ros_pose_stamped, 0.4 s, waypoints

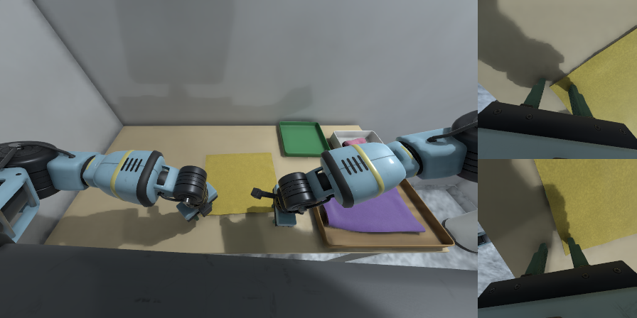R 371 -112 20, 11 4 -99, 99 1 11, 40. L 367 139 16, 5 5 -100, 74 -67 1, 46. Base. Head 3 52. Camera 173 4 561, 62 3 -78, 5 -100 0
right_pose: {position: {x: 0.3710, y: -0.1116, z: 0.0199}, orientation: {x: 0.701, y: 0.711, z: 0.052, w: 0.024}}
right_gripper: {position: 0.0402}
left_pose: {position: {x: 0.3670, y: 0.1393, z: 0.0162}, orientation: {x: -0.913, y: -0.407, z: -0.034, w: 0.012}}
left_gripper: {position: 0.0463}
base: {forward: 0.0000, left: 0.0000, turn_left: 0.000}
head: {pan: 0.051, tilt: 0.900}

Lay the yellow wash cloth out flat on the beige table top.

right_pose: {position: {x: 0.3713, y: -0.1116, z: 0.0355}, orientation: {x: 0.701, y: 0.711, z: 0.051, w: 0.023}}
left_pose: {position: {x: 0.3677, y: 0.1401, z: 0.0327}, orientation: {x: -0.913, y: -0.407, z: -0.033, w: 0.014}}
left_gripper: {position: 0.0462}
base: {forward: 0.0000, left: -0.0001, turn_left: 0.000}
